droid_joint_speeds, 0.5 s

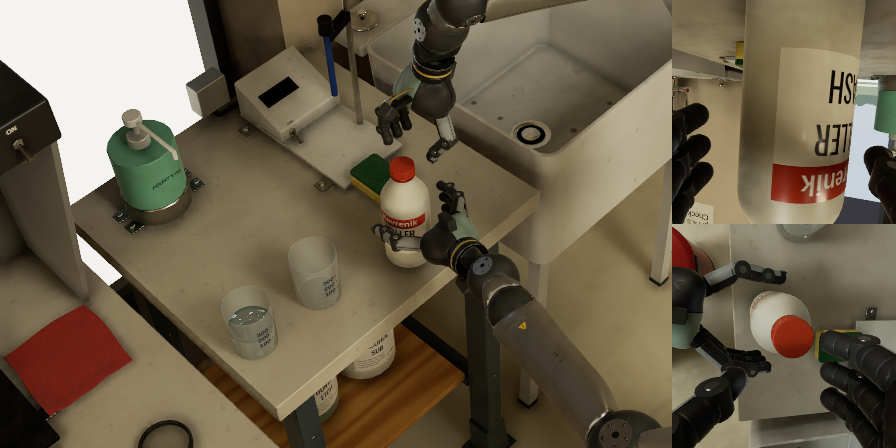R joints 134 42 -129 76 -80 24 157, 633 -405 267, 21 -4 -98, 76 -63 19, 51, tips 0 -35 145, 23 33 147, 0 33 147, -23 33 147. L joints 66 -14 -87 55 -4 -13 -22, 641 -396 109, 50 -82 -27, 85 52 0, 108, tips 0 66 145, 23 -59 147, 0 -59 147, -23 -59 147. Torso joints 680. Camera 572 833 1465, 11 -66 -74, -99 -4 -11

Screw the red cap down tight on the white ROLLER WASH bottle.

[0.16, 0.06, -0.02, 0.12, -0.06, 0.06, -0.07, 0.60, 0.000, 0.000, 0.000, 0.000, 0.000, 0.000, 0.000, 0.000, 0.000, 0.000, 0.000, 0.000, -0.01, 0.56, -0.07, 0.92, 0.04, -0.36, 0.05, 0.16, 0.000, -0.009, 0.000, 0.000, 0.000, 0.000, 0.000, 0.000, 0.000, 0.000, 0.000, 0.000, -0.001]
